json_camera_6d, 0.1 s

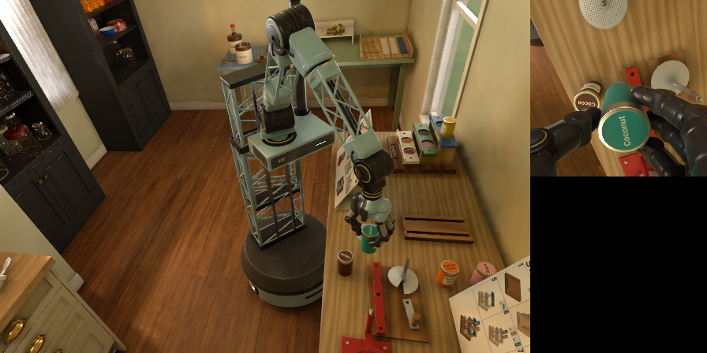R 338 186 1087, 14 77 63, 84 24 -48, 47, tips 0 -31 175, 30 23 177, 0 40 178, -30 22 177. Base. Camera 1084, -12 -76 -64
{"arm": {"position": [0.338, 0.186, 1.087], "rotation": [0.522, -0.597, 0.610, 0.841, 0.240, -0.485], "gripper": 0.047, "thumb": [0.000, -0.031, 0.175], "index": [0.030, 0.023, 0.177], "middle": [0.000, 0.040, 0.178], "ring": [-0.030, 0.022, 0.177]}, "base": [0.000, 0.000, 0.000]}

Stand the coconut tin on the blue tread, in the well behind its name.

{"arm": {"position": [0.379, 0.133, 1.116], "rotation": [0.278, -0.649, 0.708, 0.949, 0.071, -0.308], "gripper": 0.033, "thumb": [0.000, -0.009, 0.168], "index": [0.030, 0.011, 0.173], "middle": [0.000, 0.023, 0.175], "ring": [-0.030, 0.010, 0.173]}, "base": [0.000, 0.000, 0.000]}
